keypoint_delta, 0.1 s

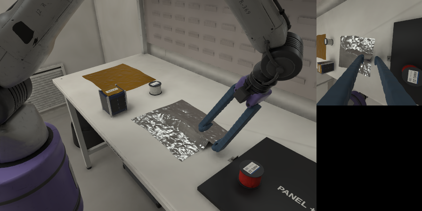R 166 561 688, -26 88 41, 47 48 -74, 59. Camera 626, -3 52 85, 100 6 0

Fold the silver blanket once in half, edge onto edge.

R499504501501500499502499499
